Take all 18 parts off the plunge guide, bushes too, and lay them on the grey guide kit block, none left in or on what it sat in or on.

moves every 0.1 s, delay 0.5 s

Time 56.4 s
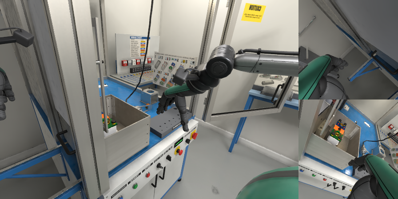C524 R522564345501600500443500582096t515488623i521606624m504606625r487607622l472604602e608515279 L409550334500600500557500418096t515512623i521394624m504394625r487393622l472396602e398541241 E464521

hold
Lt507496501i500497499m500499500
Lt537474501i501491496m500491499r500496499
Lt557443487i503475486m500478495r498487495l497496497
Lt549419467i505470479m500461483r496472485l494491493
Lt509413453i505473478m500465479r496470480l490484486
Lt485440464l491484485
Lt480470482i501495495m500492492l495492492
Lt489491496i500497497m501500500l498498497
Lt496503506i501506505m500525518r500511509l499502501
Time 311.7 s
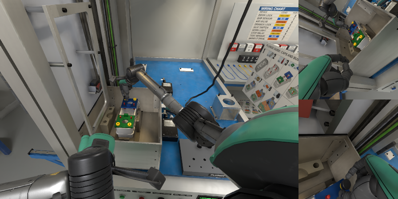C536 R471619409491600497462500592016t515525625i515568626m507544567r490542559l478541554e535581321 L469596300465593508502509400000t533422595i529390621m505460564r490463559l478462554e403555249 E464536

R500501497503530509500m500501502r500500502
R499500498502517504500l501500501
R499500499m500501502r500499501
Rl500499501
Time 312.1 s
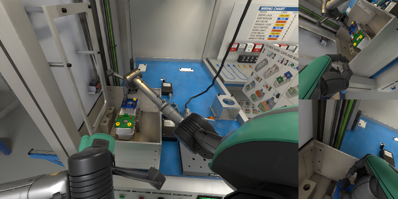C536 R471619409468594509527500596015t515525625i515568626m507542572r490541564l478540558e534588315 L469596300465593508502509400000t533422595i529390621m505460564r490463559l478462554e403555249 E464536

R500500500500500500500
hold
Rt500504500i500497500
R500499500500499499500t500506500i500494500
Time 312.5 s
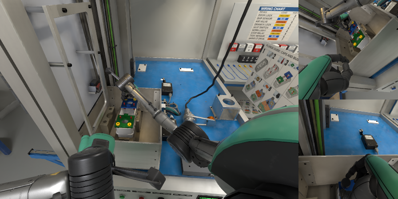C536 R471619409465591522553500585015t515526625i515568626m507543574r490541566l479540559e530590313 L469596300465593508502509400000t533422595i529390621m505460564r490463559l478462554e403555249 E464536

R501499500500498499500t500506500
R501500501500496499500i500499500
R500500501499493498500t500507498i501493498m500500499l501500499
R500500501498485495500t501513496i502488496m500500497r500500497l501501498
R500499503497475493500t501517494i502484495l501501497
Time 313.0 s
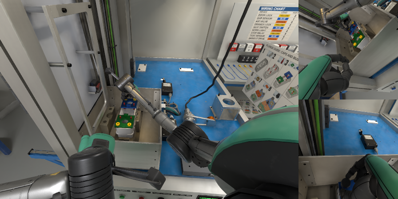C536 R471619409465591522553500585011t515529625i515566626m507544574r490540566l478539560e530590313 L469596300465593508502509400000t533422595i529390621m505460564r490463559l478462554e403555249 E464536

R499499503498464489500m500500497r500500497
R497499503499457486500t500517494i502484495m500500497r500500497l500500498
R496499502501455484500i503484495m500500497r500500497l500500498
R496499501504455483500m500500497r500500497l500500498
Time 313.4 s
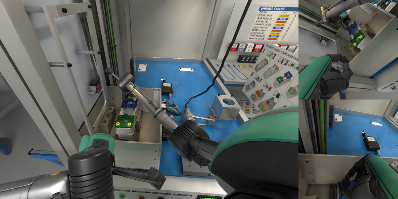C536 R471620409466593516541500591008t516531625i515564625m507544573r490540565l479539559e532590314 L469596300465593508502509400000t533422595i529390621m505460564r490463559l478462554e403555249 E464536

R496500499508456482500t500517495m500500497r500500497l501501498
R496500498511456483500
R496501497513456485500m500500497r500501498l500501498
R498501497514456488500
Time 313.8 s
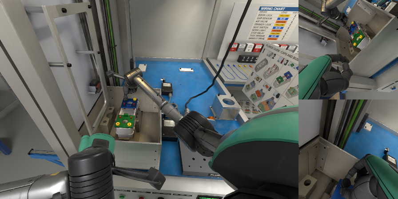C536 R471620409483598497483500599008t516531624i515563625m507544569r490540561l479540556e535583320 L469596300465593508502509400000t533422595i529390621m505460564r490463559l478462554e403555249 E464536

R499501497511455494500t501517495i502485495m500500497r500501498l500500498
R500501498506454498500
R500501499504460499500
R500501499503470500500m500501499r499501499l500501499
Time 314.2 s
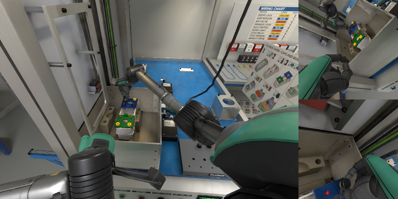C536 R471620409508599509426500567008t515531624i516563625m507544566r490540559l479541553e535578323 L469596300465593508502509400000t533422595i529390621m505460564r490463559l478462554e403555249 E464536

R499501499501483500500
R499501500500494500500
Rr500502500
hold
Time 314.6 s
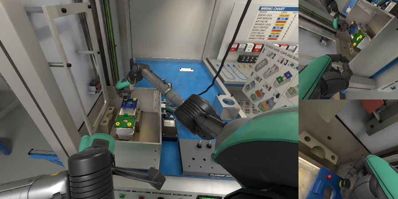C536 R470620409503597525400500509008t515530625i516562625m507544563r491541557l479541551e533572326 L469596300465593508502509400000t533422595i529390621m505460564r490463559l478462554e403555249 E464536

Rt501514496i501490497r500501500
R498499500501504500500t500505499i500496499r500499500
R498498500502510500500t500499500i500501500
R499499500502521499500t500499500
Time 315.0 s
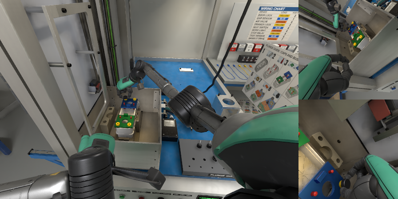C536 R471620409498597526400500494009t515530625i516562625m507545563r490543556l478542551e530568327 L469596300465593508502509400000t533422595i529390621m505460564r490463559l478462554e403555249 E464536

R498499500502532499500t500499500i500502500
R498499500499540501500t500499500i500503500
R499499501495543504500t500498500i500503500
R500499503488543509500i500501500
R502500504483541515500i500501500m500499504r500498502l500500502
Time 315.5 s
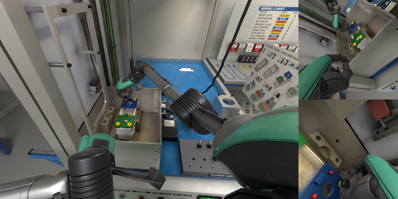C536 R470619409502596527400500504012t515528625i515563625m507545563r490542556l478542551e535574325 L469596300465593508502509400000t533422595i529390621m505460564r490463559l478462554e403555249 E464536

R504500504485541518500m500499506r500499504l500499503
R505500502489542518500t500500499m499500506l501498506
R504500500493543517500m499500503r500500506l500499504e504514492
R504500498496544517500m500500502l500500502
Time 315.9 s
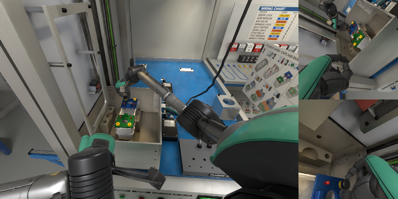C536 R470619409512598517420499559015t515526625i515566625m507545563r490542556l478542551e536579323 L469596300465593508502509400000t533422595i529390621m505460564r490463559l478462554e403555249 E464536

R503501497499544516500m500500502r500500504l500500502
R502501497501543515500m500500502
R501501497503538512500i499500500m500500502r500500502
R500501497503531508500m500500502l500500501
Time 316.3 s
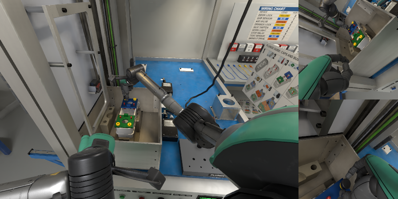C536 R471619409484599497478499598015t515526624i516567625m506544569r490541561l479540556e536582320 L469596300465593508502509400000t533422595i529390621m505460564r490463559l478462554e403555249 E464536

R499500498502518504500m500500502
Rm500500502
Rm500500502l501499501
hold
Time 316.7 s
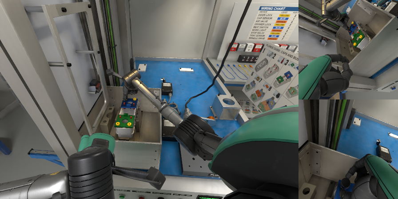C536 R471619409466593512534500594015t515526624i516567625m506544571r490541565l478540558e533590314 L469595300465593508502509400000t533422595i529390621m505460564r490463559l478462554e403555249 E464536

Rt500502500i500497500
R500500500499499500500t500504500i500495500
R501501500499498500500
R501500500499496499500t500504500
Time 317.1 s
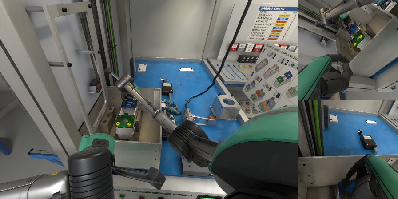C536 R471619409465591523554500584015t515526624i515567625m506544573r490540566l478540559e530590313 L469595300465593508502509400000t533422595i529390621m505460564r490463559l478462554e403555249 E464536

R500500501499492498500t500499500i500499500
R500500502498484496500t500504499i501493498m500500499r500500499
R499499502498475493500t501511497i502487496m500500497r500500497l500500498
R498499502498465489500t501515496i502484495
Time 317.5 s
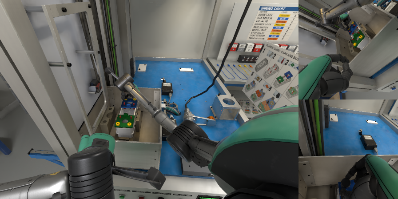C536 R472619409465591521553500585011t515528624i515564626m506544574r490540566l479539559e531590313 L469595300465593508502509400000t533422595i529390621m505460564r490463559l478462554e403555249 E464536

R497499502499457486500m500500497r500500497l501500497
R496499502501455484500t501509498i502489497m500500497r500500497
R496499500504455483500t501511497i502488496m500500497r500500497l501501497
R496499499508455482500t500513496i502487496m500500497r500500497
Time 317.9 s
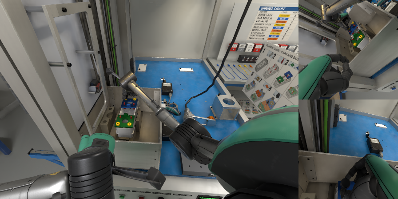C536 R472620409467594511531500595009t515529624i515563625m507544573r490540565l479539559e533589315 L469595300465593508502509400000t533422595i529390621m505460564r490463559l478462554e403555249 E464536

R496500498511456483500t501514496i503485495m500500497r500500497l500500498
R497500496513456485500m500500497l500500498
R498501496514456488500m500500497r500501497l500500498
R500501497511454494500i502485495m500500497l500501498
